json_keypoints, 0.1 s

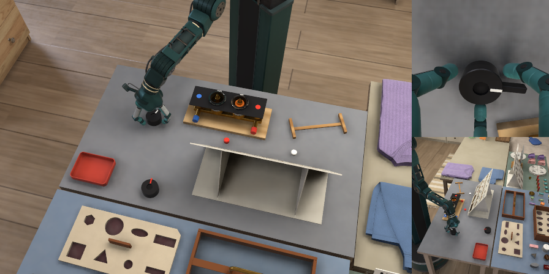R 445 80 24, 0 -1 -100, -100 8 0, 68, tips 0 -42 152, 37 21 152, -37 21 152. Base. Camera 807 928 1321, -30 -43 -85, -79 61 -3
{"arm": {"points": [445.4, 81.0, 144.1, 488.8, 76.9, 24.0, 401.4, 83.8, 24.2], "thumb": [0.0, -41.7, 152.4], "index": [36.7, 21.2, 152.3], "middle": [-36.7, 21.2, 152.3]}, "base": [0.0, 0.0, 0.000]}

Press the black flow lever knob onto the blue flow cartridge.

{"arm": {"points": [445.3, 81.1, 143.8, 486.6, 77.1, 23.8, 403.7, 83.6, 23.9], "thumb": [0.0, -38.2, 152.4], "index": [33.6, 19.7, 152.3], "middle": [-33.7, 19.7, 152.3]}}
